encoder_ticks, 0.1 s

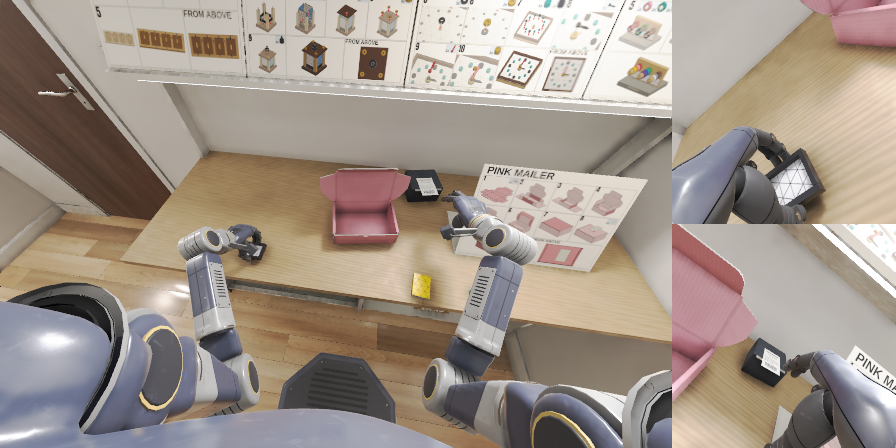R joints 2 13 16 101 20 -60 -24, 565 -263 935, 37 5 -93, 93 5 38, 96, tips 15 -12 123, 23 106 124, 6 106 126, -10 40 66, -22 39 60. L joints 24 4 6 97 20 -70 -35, 448 338 809, 0 0 -100, -100 4 0, 54, tips 15 -11 125, 23 -80 126, 6 -80 126, -10 -40 66, -21 -39 59. Torso joints 620. Base. Camera 106 10 1472, 59 8 -81, 14 -99 0
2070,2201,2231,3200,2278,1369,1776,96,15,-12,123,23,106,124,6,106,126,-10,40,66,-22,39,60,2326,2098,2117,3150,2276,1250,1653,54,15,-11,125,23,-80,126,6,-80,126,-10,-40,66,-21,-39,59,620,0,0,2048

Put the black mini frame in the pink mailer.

2070,2201,2232,3200,2278,1369,1776,96,15,-11,123,23,106,125,6,106,126,-10,40,66,-21,38,61,2323,2134,2116,3215,2261,1156,1691,37,16,-37,121,22,-68,124,6,-68,123,-10,-40,63,-21,-39,56,620,0,0,2048
